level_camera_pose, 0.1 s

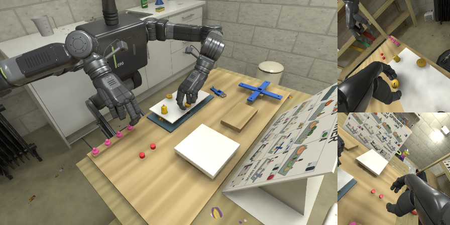R -148 354 417, 0 100 0, 72 0 -70, 37, tips 15 21 125, 23 73 126, 6 72 125, -10 40 66, -22 39 60. L 43 449 591, 0 100 0, 78 0 63, 38, tips 15 -20 125, 23 -73 125, 6 -73 125, -10 -39 64, -21 -39 57. Base. Camera 519, -5 64 77, 100 8 0
R463588354500600500572500430037t500500500i500500500m500500500r500500500l500500500 L511612398500600500578500563038t500500500i500500500m500500500r500500500l500500500 B500500500

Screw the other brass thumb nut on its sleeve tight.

L510612392500600500572500569038t500499500r500500501l500500502
